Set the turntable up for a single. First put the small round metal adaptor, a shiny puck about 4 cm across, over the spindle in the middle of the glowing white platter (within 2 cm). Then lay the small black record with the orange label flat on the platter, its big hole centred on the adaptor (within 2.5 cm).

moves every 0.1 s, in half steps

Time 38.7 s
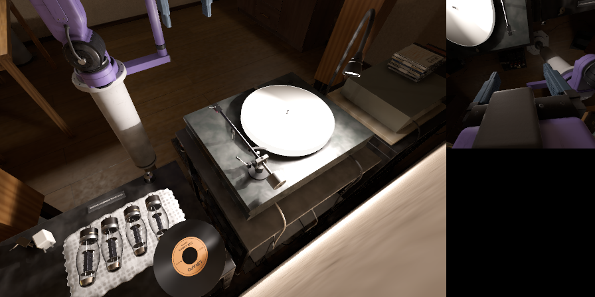C554 R478558391505600502414505450094e410497375

R500500500500500500460
R493512492500498500500
R484530479500492500500
R473550465500488500500
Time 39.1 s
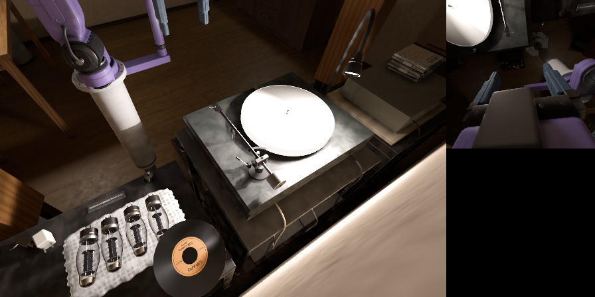C554 R476561389505600502415505447094e408497375

R467566454500484500500
R463576447500480500500
R461580444500480500500
R458578443500480500500
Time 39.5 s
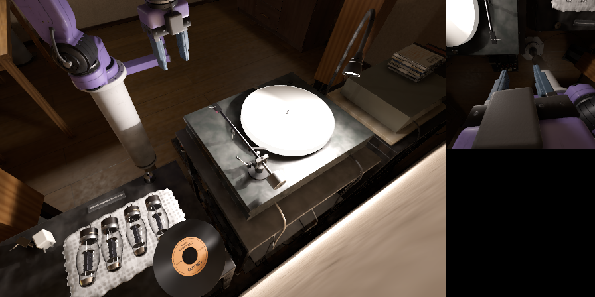C554 R467578378504600503424505436054e403497373

R459576445500480500500
R461576444500480500500
R460576442497480499500
R460576442497480499500
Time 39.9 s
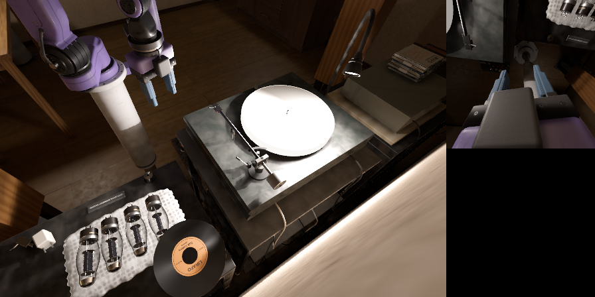C554 R458596366504600504435505425054e404497371

R459578445500480500500e533508469
R459580445500480500500e534516460
R460580447500480500500e535526457
R461580448500482500500e534536455
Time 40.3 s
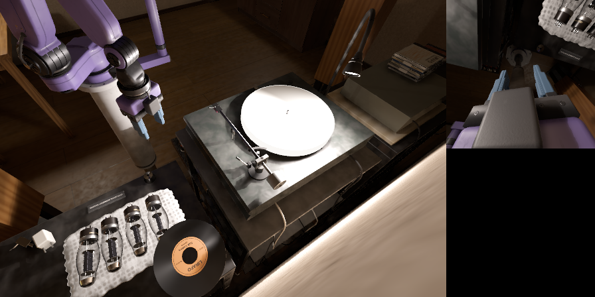C554 R447616352503600505448506414054e413501363

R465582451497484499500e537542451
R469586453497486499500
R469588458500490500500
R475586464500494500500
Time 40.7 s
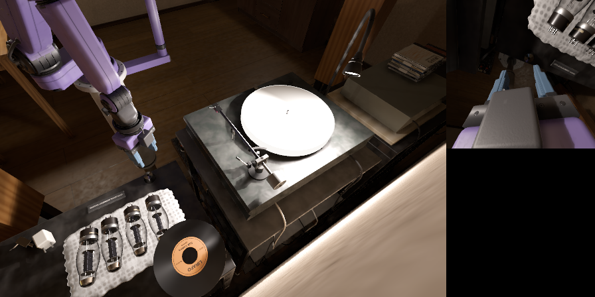C554 R440636342503600505457506410054e423512350

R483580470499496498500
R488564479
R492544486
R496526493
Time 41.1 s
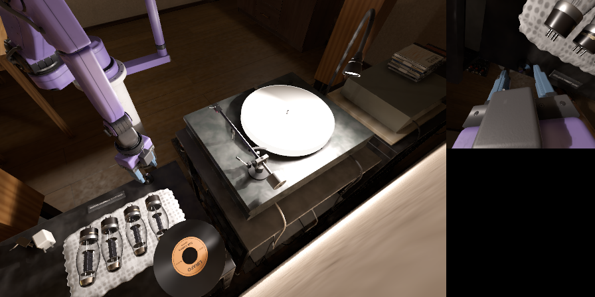C554 R437649338503600505458506409054e429525341

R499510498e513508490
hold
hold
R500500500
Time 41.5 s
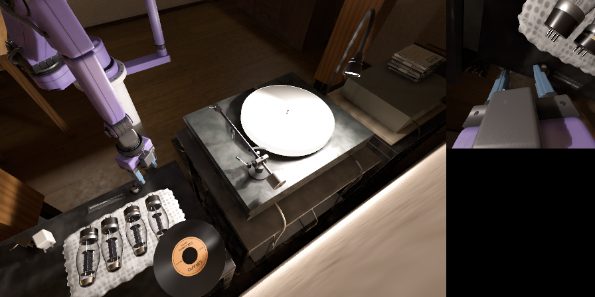C554 R437649338503600504458505409054e431526339

hold
hold
R499500498500498500494
R490500487500492500500e497500486
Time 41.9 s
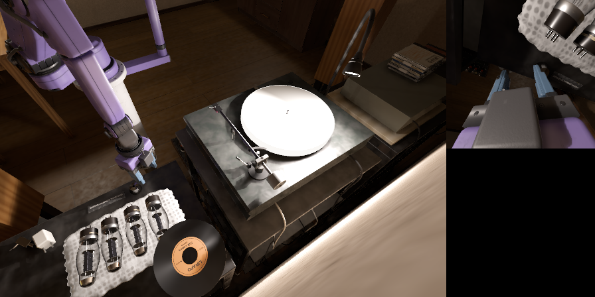C554 R437649338503600504458505409054e430526339

R479500475500484500500e490500474
R471500466500478500504e478498466
R466500462500476500500e475500464
R472506468500480500500e484504463
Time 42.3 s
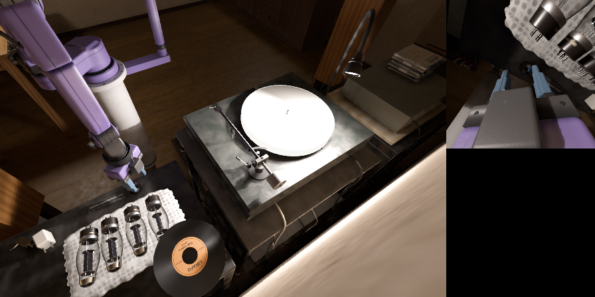C554 R430650330502600505475505403048e427526332

R479514475500486500500e487512473
R488524486500492500500e500524479
R495532496e513530479
R502528499e517528486
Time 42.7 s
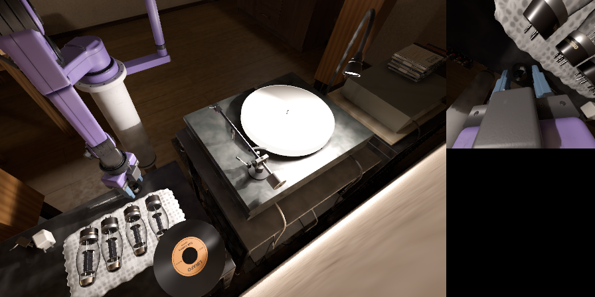C554 R428656327502600505480506402048e427531326

R500520500e511518491
hold
R500502500
hold
R500500500501500502483
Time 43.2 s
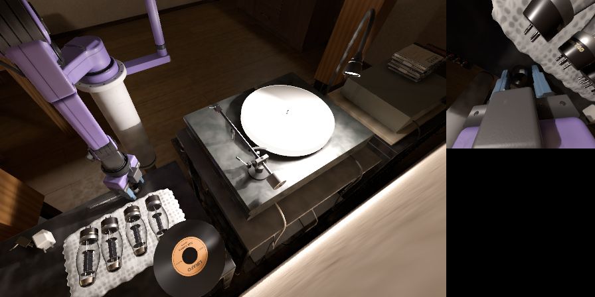C554 R428657327502600505480505402048e428533324

hold
hold
hold
hold
R500500500499500498492
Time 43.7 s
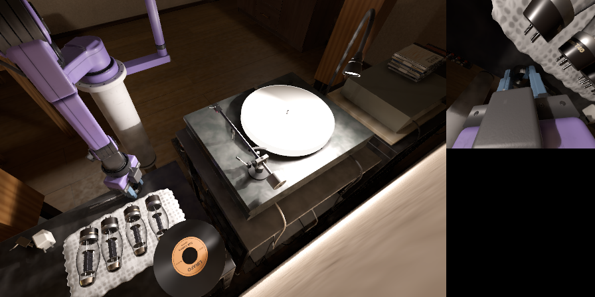C554 R428657327502600505480506402036e428533325

R500490500
R500474500500500500500
R500460500
R500454500
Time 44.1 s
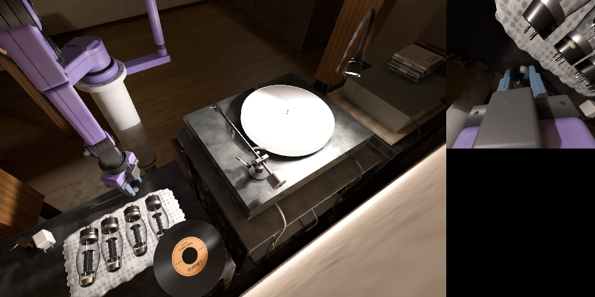C554 R428652327502600505480505402036e426528327

R501462502
hold
R500498500
hold
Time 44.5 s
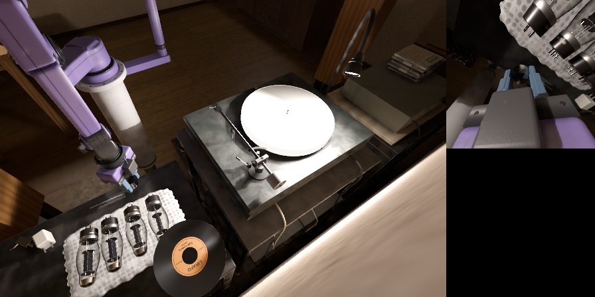C554 R428647327502600505480505402036e424523329

hold
hold
R504472502e479476528
R510442506e467452551
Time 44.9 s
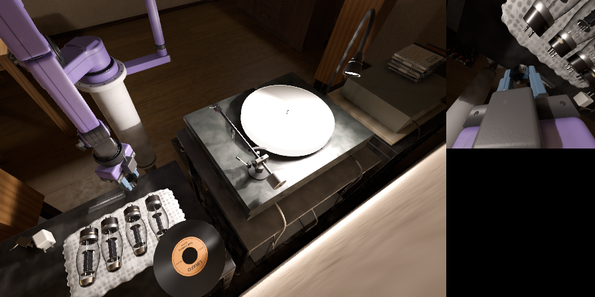C554 R428645328502600505480505402036e422521332

R530428515500498500500e477442561
R552424526500496500500
R571432531500496500500
R580444535501496502500
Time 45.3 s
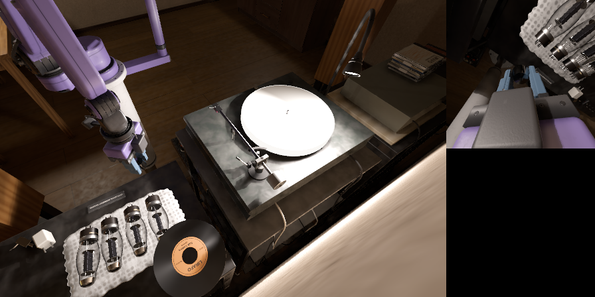C554 R441627333502600505482505402036e420509346

R582448534501494502500
R579448533502494499500
R579450538501496497500
R581454541500496500500
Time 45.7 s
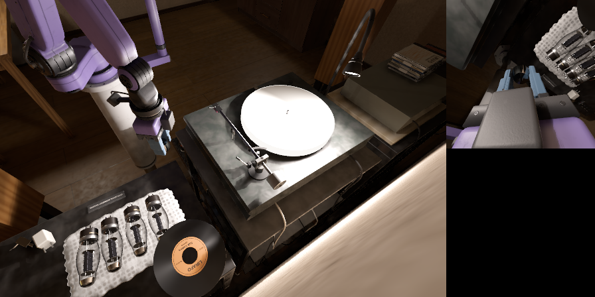C554 R459616342501600505486505401036e423505356

R585460539500494500500
R588466537502494499500
R591472538502496499500
R591476538500496500500
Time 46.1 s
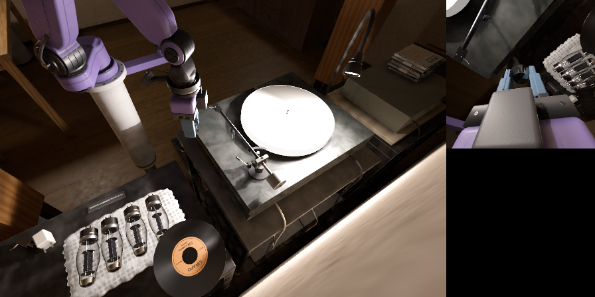C554 R479608350501600505490505401036e431505361

R589480539500494500500
R591486542499494498500
R594492543499494498500
R595498540500494500500
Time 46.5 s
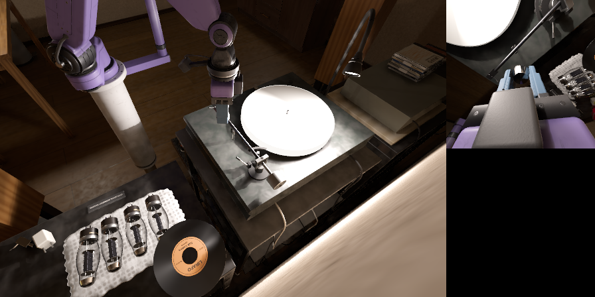C554 R497606358501600505494505400036e444508366

R593500541502496499500
R591500542501496497500
R592498544499494498500
R593498546500494500500
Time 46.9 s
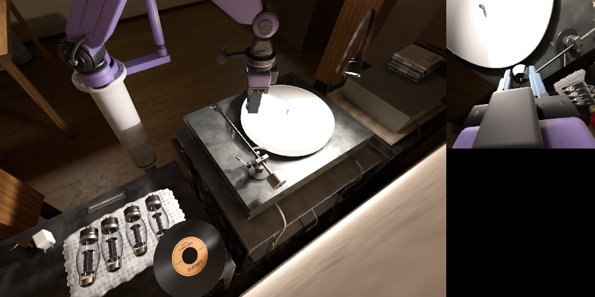C554 R517605368500600505498505400036e460515371

R595500545500494500500
R595502545499494498500
R592510544499494498500
R587518540
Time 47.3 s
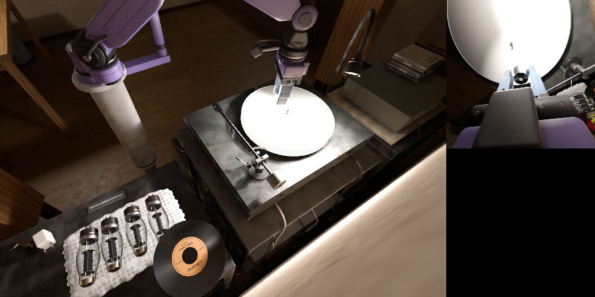C554 R541607379500600505503505400036e476526378

R568532530501496497500
R546542520
R526538508
R510528501
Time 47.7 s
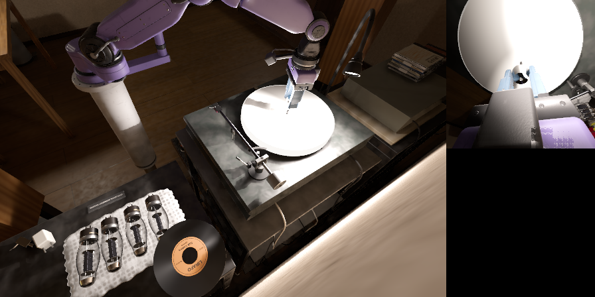C554 R549615383501600505504505400036e486537381

R502516499500500500500
hold
hold
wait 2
R500512500
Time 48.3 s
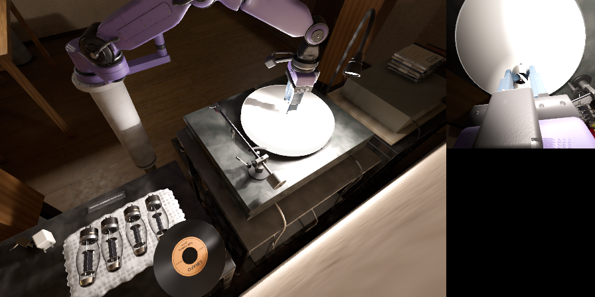C554 R549616383500600505504505400036e486538381

R501524497
R501524497
R499518498
R500516500
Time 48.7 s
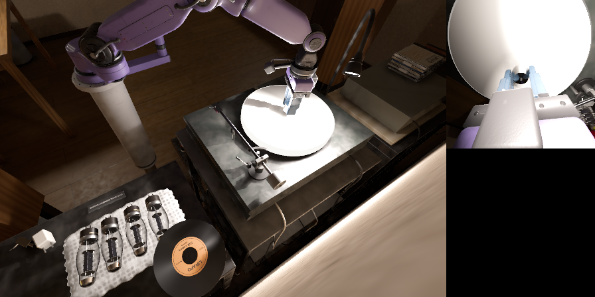C554 R549621382500600505504505400036e487541381

R502514499
R502512499
R501514497
R502516499
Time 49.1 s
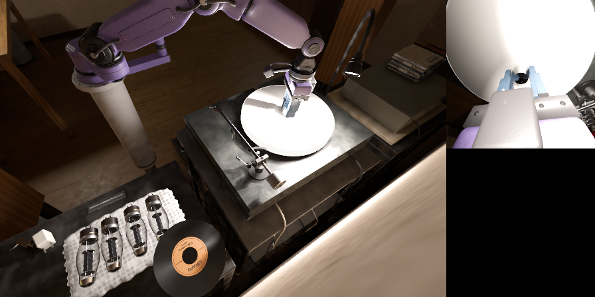C554 R549624383500600506504506400036e488542381

R502514499
R502508499
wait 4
R502502499499500498520
hold
hold
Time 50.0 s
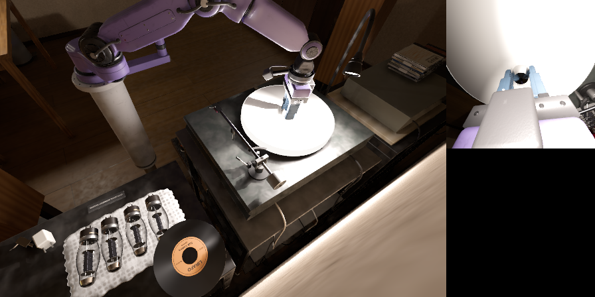C554 R549626383500600505504505400036e488543381

R502502499500500500500
hold
hold
hold
hold
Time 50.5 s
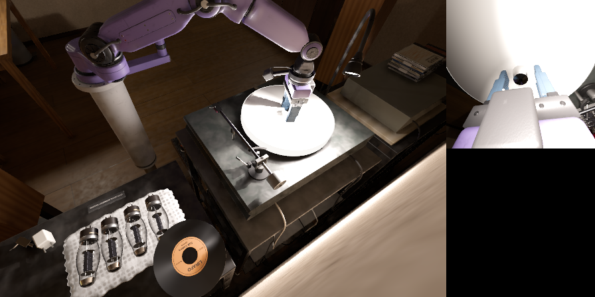C554 R550626382500600505504505400056e489543381

R500480500e494496497
R497458499500500500506
R491438489495500499500
R480426477488498500500
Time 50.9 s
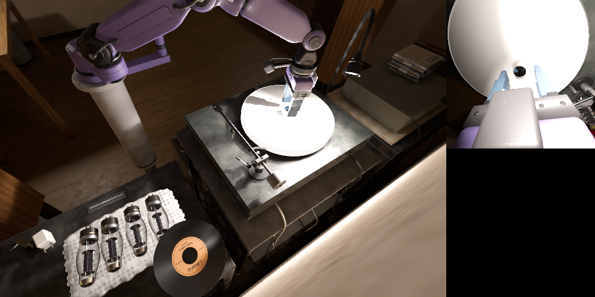C554 R549618381501600504504504400060e486539381

R462438457478498499500
R446458441470498496500
R438470432466498497500
R435478431463498496500
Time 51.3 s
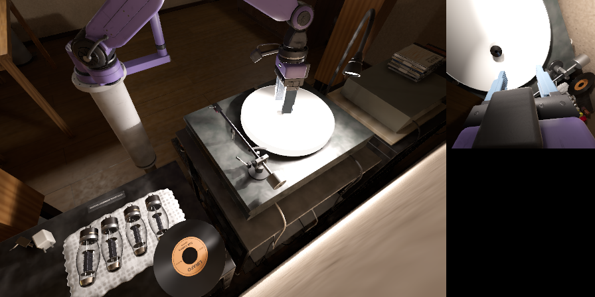C554 R540608371503599486506486401062e475525379

R435484431463498496500
R436488433466498497500
R437490430466498497500
R436490428466498497500
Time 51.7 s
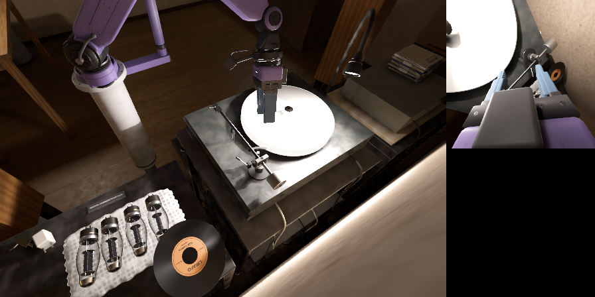C554 R523605354508590457506456410062e464517377

R435490431464498498500
R433492432464498498500
R433494432465498495500e464498486
R434496434465498495500
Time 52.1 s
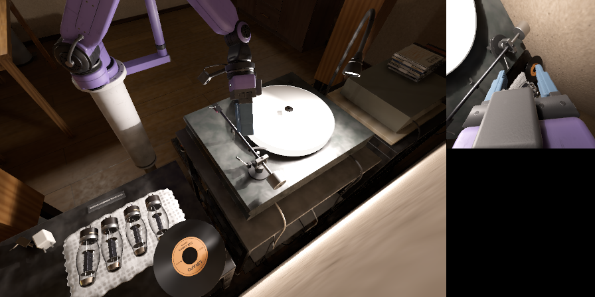C554 R508604338511575434506433426062e455515374

R434498434466498497500
R436498433464498498500
R433506430465498495500
R430514430465498495500
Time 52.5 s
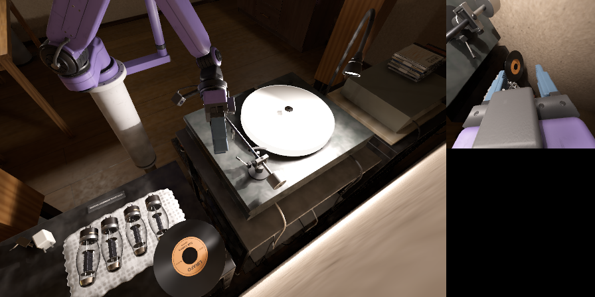C554 R493605322515554417505416446062e452517370

R431522431468500496500
R435530436473500497500
R441536441476498498500
R449538451480498498500
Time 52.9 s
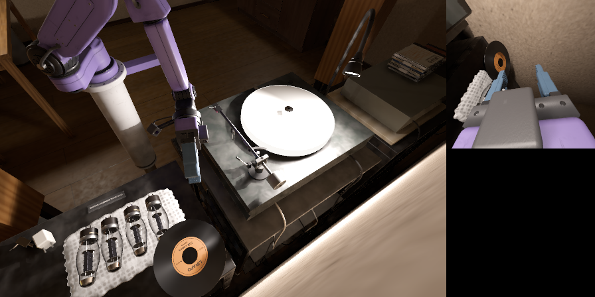C554 R480610309517536408503407464062e454528362

R463532464486500499500
R474520475490500499500
R487510489
hold
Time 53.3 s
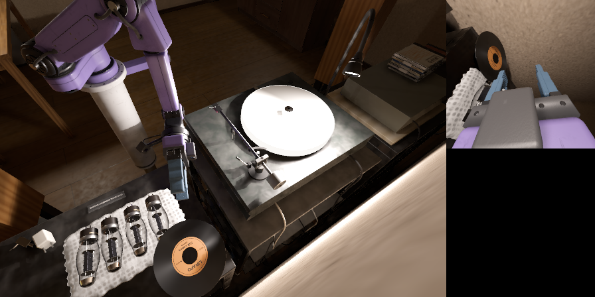C554 R473617301518526405502403474062e456536357

R500500500
hold
hold
R500524500
R499550498
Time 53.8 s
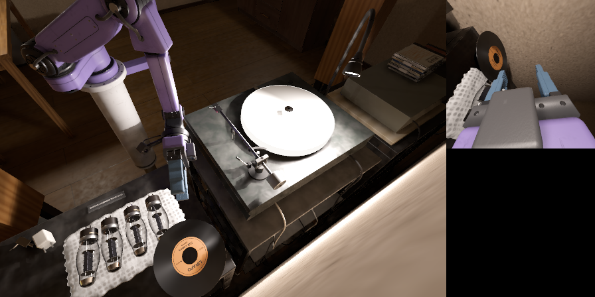C554 R473619301518526405502403474062e457537357

R501566497
R502576496
R502572492
R501558486
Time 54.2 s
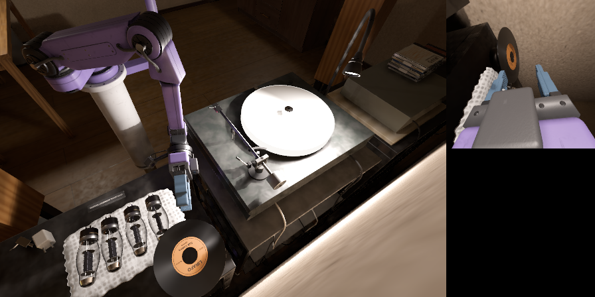C554 R473633300518525405502403474062e463553354

R502538476
R504522468
R504512470
R503504477
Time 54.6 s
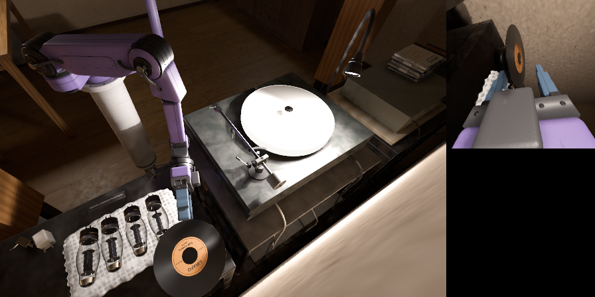C554 R474640294518526405502403474062e462559349

R503502489
hold
R500500500
R500500500500500500460
R500500500500500500460
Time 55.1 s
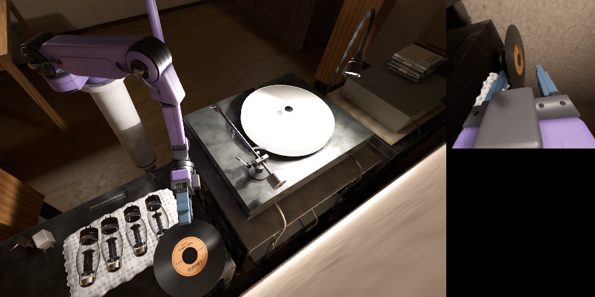C554 R474641292518526405502403474062e462559347

R500500500500500500460
R500500500500500500460
R500500500500500500471
hold
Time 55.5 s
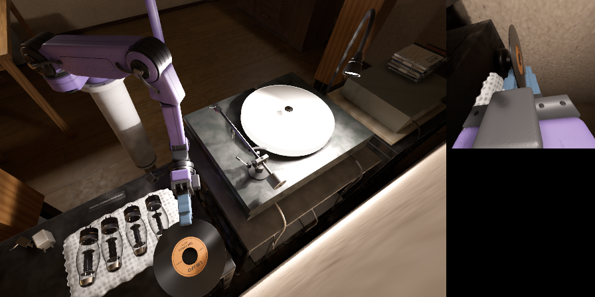C554 R474641292518526405502403474011e462559347

hold
hold
R498496501
R499484503
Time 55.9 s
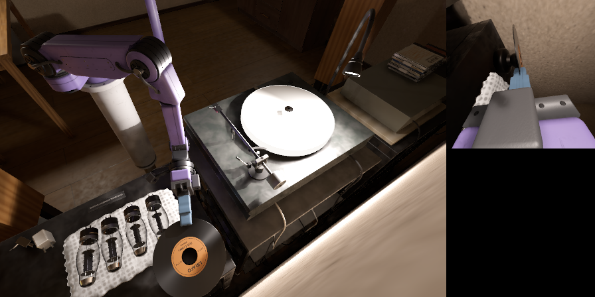C554 R474640292518526405502403474001e462559347

R499468503
R499458503
R498458504
R499474503
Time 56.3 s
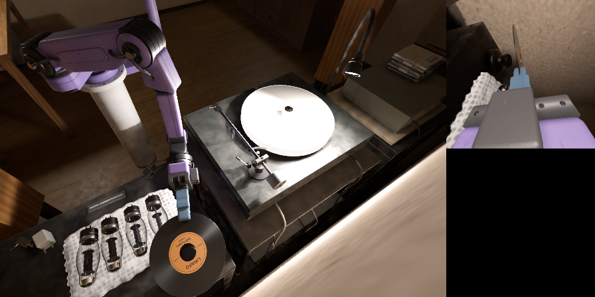C554 R474632293518526405502404474001e460551349

hold
hold
hold
hold
R507474512
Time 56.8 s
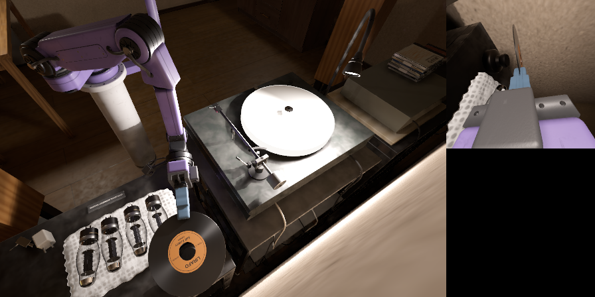C554 R474631293518526405502403474001e460550349

R515446526500498500500
R525428539500496500500e483432542
R531418547500496500500
R539420556498494501500
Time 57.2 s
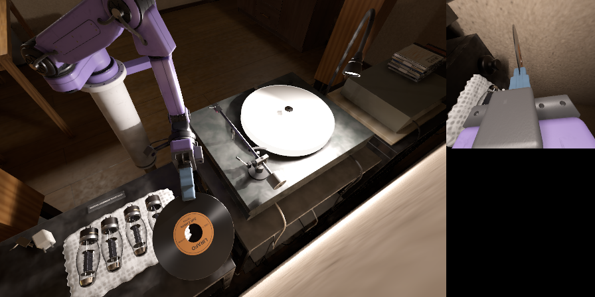C554 R479616301520526406502404473001e457535358

R547430565498490501500
R550446575499486498500
R552460583499484498500
R557474587498482501500
